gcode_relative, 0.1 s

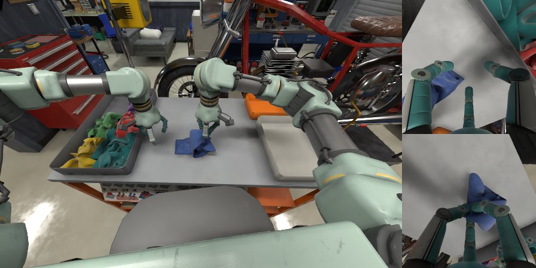R 461 -77 999, 0 0 -100, -17 98 0, 5, tips 0 -5 146, 12 6 142, -9 9 147. L 488 143 978, 0 0 -100, 37 93 0, 66, tips 0 41 147, 35 -21 146, -35 -20 147. Base. Head -7 50. Camera 104 -8 1418, 64 -7 -77, -11 -99 0

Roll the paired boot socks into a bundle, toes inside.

T1 G91 G1 X2.6 Y-3.2 Z-4.0 A0.0 B0.0 C1.0 S33.1
T2 G91 G1 X0.0 Y0.0 Z0.0 A0.0 B0.0 C0.0 S66.2
